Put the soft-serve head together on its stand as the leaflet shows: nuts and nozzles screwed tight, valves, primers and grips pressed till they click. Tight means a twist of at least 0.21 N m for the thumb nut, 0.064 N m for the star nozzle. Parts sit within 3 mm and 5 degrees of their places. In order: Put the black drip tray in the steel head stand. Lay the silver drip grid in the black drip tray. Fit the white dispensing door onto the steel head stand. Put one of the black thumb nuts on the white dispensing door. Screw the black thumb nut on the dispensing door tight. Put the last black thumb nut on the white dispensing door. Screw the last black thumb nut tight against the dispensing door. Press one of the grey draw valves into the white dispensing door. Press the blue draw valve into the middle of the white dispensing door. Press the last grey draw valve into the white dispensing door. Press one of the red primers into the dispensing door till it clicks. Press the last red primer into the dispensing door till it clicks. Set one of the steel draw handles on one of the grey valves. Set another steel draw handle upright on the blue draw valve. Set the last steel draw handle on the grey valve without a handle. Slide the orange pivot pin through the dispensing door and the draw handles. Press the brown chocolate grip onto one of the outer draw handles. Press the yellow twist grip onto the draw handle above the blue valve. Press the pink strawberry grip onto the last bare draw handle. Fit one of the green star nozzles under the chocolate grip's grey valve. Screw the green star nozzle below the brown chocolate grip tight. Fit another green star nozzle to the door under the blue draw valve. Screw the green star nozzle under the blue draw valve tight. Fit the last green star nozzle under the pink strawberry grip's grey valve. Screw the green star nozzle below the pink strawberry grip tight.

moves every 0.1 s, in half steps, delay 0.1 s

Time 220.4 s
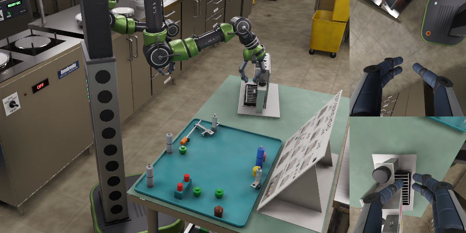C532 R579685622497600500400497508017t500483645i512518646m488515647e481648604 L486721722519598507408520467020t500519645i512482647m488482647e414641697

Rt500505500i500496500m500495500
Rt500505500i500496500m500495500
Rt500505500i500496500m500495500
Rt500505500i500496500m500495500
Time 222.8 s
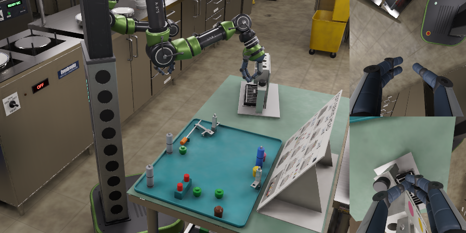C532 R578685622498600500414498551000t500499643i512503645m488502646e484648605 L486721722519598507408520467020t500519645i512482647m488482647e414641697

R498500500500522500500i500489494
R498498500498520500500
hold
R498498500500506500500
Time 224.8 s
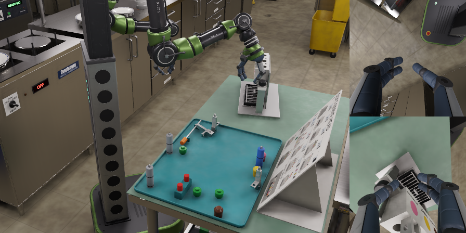C532 R578685622498600500422498562039t500473645i512529647m488529646e486647606 L486721723519598507408520467020t500519645i512482647m488482647e414641697

R500500498500474500500t500493501
R500500498500464500500t500492501
R502500498502460500500
R504502499502460500500t500492501
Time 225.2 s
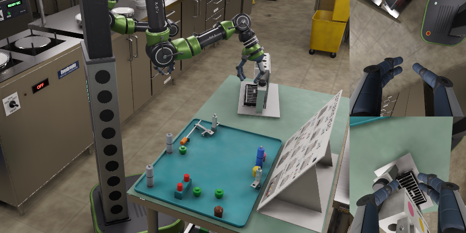C532 R577685622497600499414498551040t500472645i512529647m488529646e484648605 L486721722519598507408520467020t500519645i512482647m488482647e414641697

R504502499502460500500
R504502499502460500500t500492501
R504502499502458500500
R502502498502458500500t500493501
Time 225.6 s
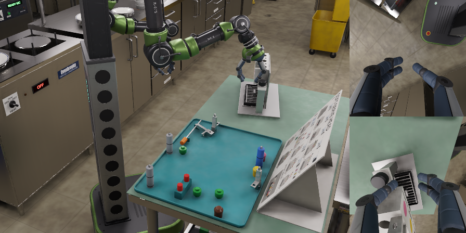C532 R578685622497600500404498529042t500470645i512529647m488529646e482648604 L486721723519598507408520467020t500519645i512482647m488482647e414641697

R500502498500462500500t500494501
R500500498500474500500t500496501
R498500498500486498500t500501500
Rt500505500
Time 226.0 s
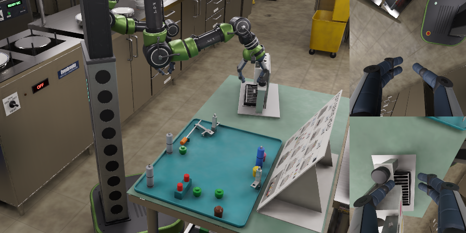C532 R578685622497600499400497510049t500463646i512529647m488529646e481648604 L487721722519598507408520467020t500519645i512482647m488482647e414641697

Rt500506499
R498498500
hold
Rt500505500i500495500m500496500
hold
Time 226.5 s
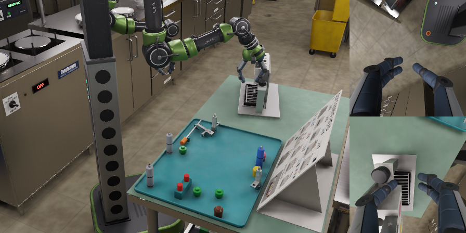C532 R578685622498600500400498508043t500469645i512529647m488529646e480648603 L486721722519598507408520467020t500519645i512482647m488482647e414641697

Rt500504500i500495500m500496500
Rt500505500i500495500m500496500
Rt500505500i500495500m500496500
Rt500505500i500495500m500496500
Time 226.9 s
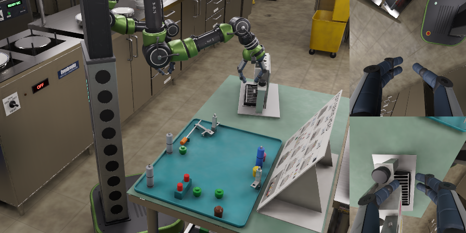C532 R578685622498600500400498508033t500474645i512523647m488525646e480648604 L486721722519598507408520467020t500519645i512482647m488482647e414641697

Rt500505500i500495500m500496500
Rt500505500i500495500m500496500
Rt500505500i500495500m500496500
Rt500505500i500495500m500496500
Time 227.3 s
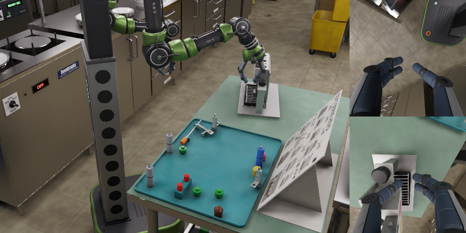C532 R578685622498600500400498508021t500481645i512518647m488520646e480648604 L486721722519598507408520467020t500519645i512482647m488482647e414641697

Rt500505500i500495500m500496500
Rt500505500i500495500m500496500
Rt500505500i500495500m500496500
Rt500505500i500495500m500496500
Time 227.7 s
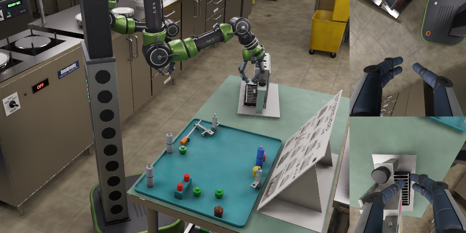C532 R578685622498600500400498508010t500487645i512512647m488516646e480648604 L486721722519598507408520467020t500519645i512482647m488482647e414641697

Rt500505500i500495500m500496500
Rt500505500i500495500m500496500
Rt500504500m500496500
Rm500496500
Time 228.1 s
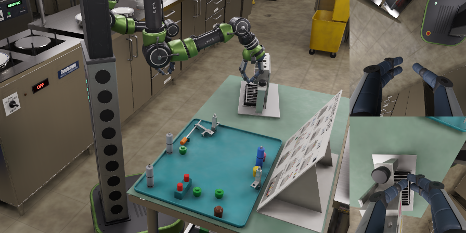C532 R578685622498600500400498508000t500492645i512506647m488511646e480648604 L486721722519598507408520467020t500519645i512482647m488482647e414641697

Rm500496500
Rm500496500
R498498500500504500500t500502499i500497499m500499500
R498498500500510500500t500509496i500492497m500495498
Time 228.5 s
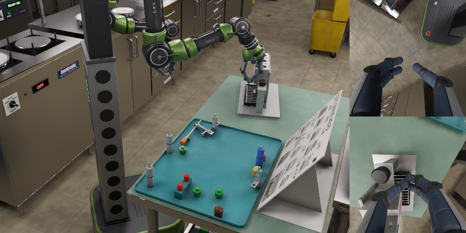C532 R578685622498600500400498508000t500494646i512505647m488507646e480648604 L486721722519598507408520467020t500519645i512482647m488482647e414641697

R498498502500518500500t500516492i500487494m500490495
R500500500500522500500t500520489i500484492m500486493
R500500500500522500500t500515491i500487493m500489494
R498500500500522500500t500512493i500489494m500491496
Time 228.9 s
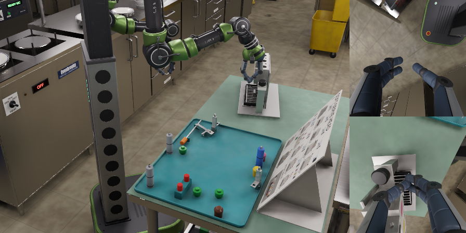C532 R578685622498600500401498517000t500499644i512503646m488504645e481648604 L486721722519598507408520467020t500519645i512482647m488482647e414641697

R498498500500522500500i500488494m500491496
R498498500498522500500t500514492i500486493m500489495
R498498500498522500500
R498500500498522500500i500487493
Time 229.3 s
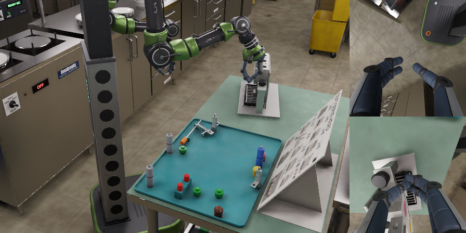C532 R578685622498600500404498529000t500499643i512503646m488504645e482648604 L486721722519598507408520467020t500519645i512482647m488482647e414641697

R498500500500522500500t500513492m500490495
R498498500500522500500
R498498500500522500500t500514492
R498498500500522500500t500515491i500486493m500489494
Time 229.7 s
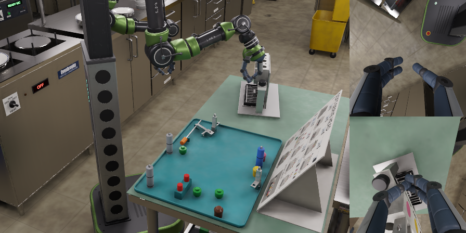C532 R578685622498600500409498542000t500499643i512503646m488504645e483648605 L486721722519598507408520467020t500519645i512482647m488482647e414641697

R498498500500522502500m500488494
R498498500500522500500
R498498500498522500500
R498500500498522500500
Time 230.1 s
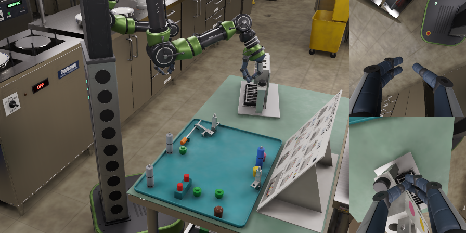C532 R578685622497600500415498553000t500499643i512502646m488504645e485647605 L486721722519598507408520467020t500519645i512482647m488482647e414641697

R498500500498518500500
hold
R498498500
hold
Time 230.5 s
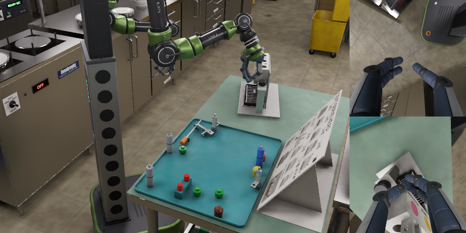C532 R578685622498600499422499562000t500499643i512502646m488504645e486647606 L486721722519598507408520467020t500519645i512482647m488482647e414641697

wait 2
Rt500513492i500488493m500490495
Rt500499498i500500498m500502499
Rt500486501i500515500m500513501
Rt500474503i500521501m500520502
Rt500476503m500517502
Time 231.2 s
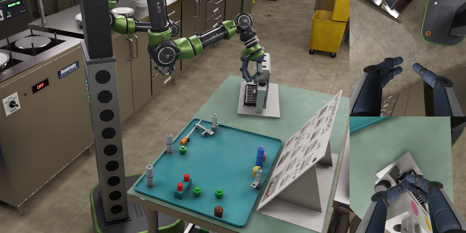C532 R578685622498600499422499562000t500496643i512505645m488506644e486647606 L486721722519598507408520467020t500519645i512482647m488482647e414641697

Rt500482501i500516501m500516501
hold
Rt500494500
Rt500494501
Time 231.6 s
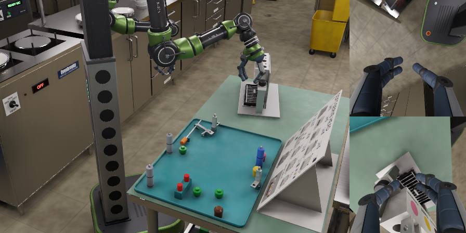C532 R578685622498600499422499562035t500474645i512526647m488527647e486647606 L486721723519598507408520467020t500519645i512482647m488482647e414641697

Rt500494501
R500500498502496500500t500493501
R500500498502484500500
R501498496502472500500t500493501
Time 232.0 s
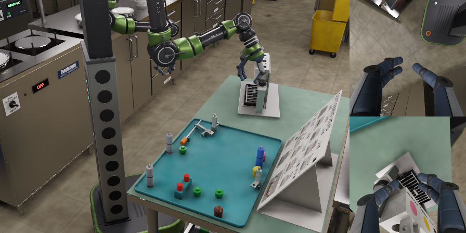C532 R578685623498600500421498561039t500473645i512529647m488529647e486647606 L486721723519598507408520467020t500519645i512482647m488482647e414641697

R503500496502462500500t500492501
R502500498502460500500
R504502499502458500500t500492501
R504502499502458500500t500492501
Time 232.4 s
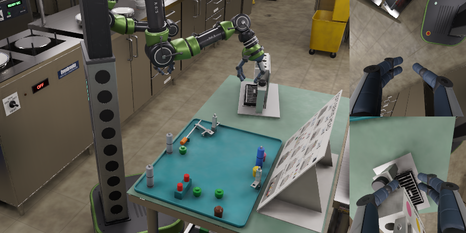C532 R577685622497600500410498544041t500471645i512529647m488529647e484648605 L486721722519598507408520467020t500519645i512482647m488482647e414641697

R505502497502458500500
R503502496502460500500t500492502
R503500496502460500500
R503500496502464500500t500494501
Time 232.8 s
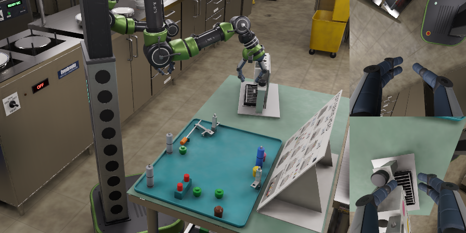C532 R578685622497600500402497522043t500469646i512529647m488529647e482648604 L486721723519598507408520467020t500519645i512482647m488482647e414641697

hold
Rt500498500
Rt500501500
hold
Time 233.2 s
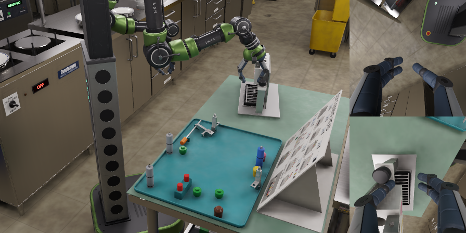C532 R579685622497600500400497509047t500465646i512529647m488529647e481648604 L487721722519598507408520467020t500519645i512482647m488482647e414641697

Rt500503499
Rt500504499
R498496500t500504499
R498492500
R500486500t500502500
R502484498500498500500
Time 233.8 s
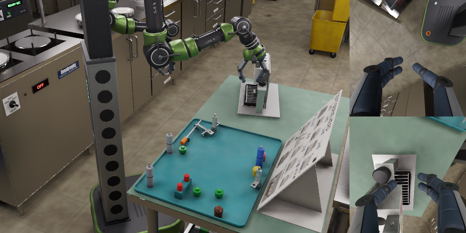C532 R579684622497600500400497509043t500469645i512529647m488529647e481648604 L486721722519598507408520467020t500519645i512482647m488482647e414641697

R505480497
R507478493
R510480492
R512482490500498500500
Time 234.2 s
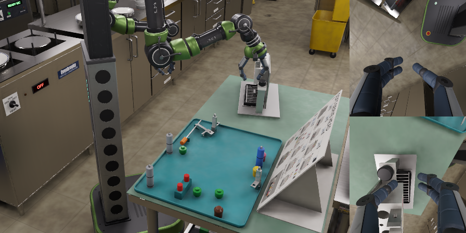C532 R580681622497600500400497508042t500470646i512529647m488529647e482648604 L486721722519598507408520467020t500519645i512482647m488482647e414641697

R516484489
R519486487
R521490487498498498500
R521494487
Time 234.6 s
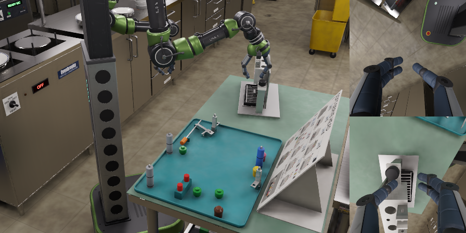C532 R582679620497600500400497507042t500470646i512529647m488529647e486647605 L486721722519598507408520467020t500519645i512482647m488482647e414641697

R521494487
R521496487500498500500
R521496487
R519498487500496500500
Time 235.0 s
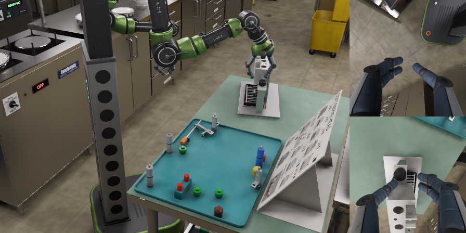C532 R586678618498600500400498506042t500470646i512529647m488529647e489647605 L486721722519598507408520467020t500519645i512482647m488482647e414641697

R516498489
R514498490
R507498493
R503498496
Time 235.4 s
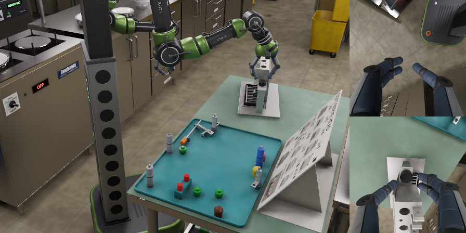C532 R590678616497600500400497504042t500470646i512529647m488529647e492647605 L487721722519598507408520467020t500519645i512482647m488482647e414641697

hold
hold
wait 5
R498508500
R498518500500502498500
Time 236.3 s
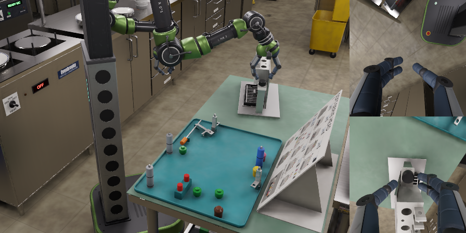C532 R590678615498600500400498504042t500470646i512529647m488529647e492647605 L487721722519598507408520467020t500519645i512482647m488482647e414641697

R498530500
R498532500
R498530500
R498522500
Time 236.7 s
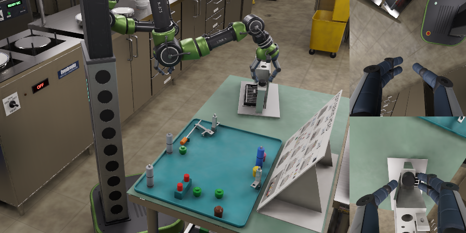C532 R591682615498600500400498505042t500470646i512529647m488529647e491647605 L487721722519598507408520467020t500519645i512482647m488482647e414641697

R496512499
hold
hold
hold
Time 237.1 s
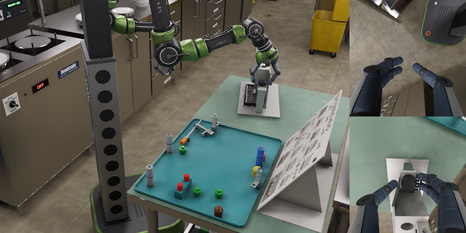C532 R590685615498600500400498505042t500470646i512529647m488529647e490647605 L487721722519598507408520467020t500519645i512482647m488482647e414641697

Rt500504500i500496500m500496500
Rt500505500i500495500m500495500
Rt500505500i500495500m500495500
Rt500505500i500495500m500495500
Rt500505500i500495500m500495500
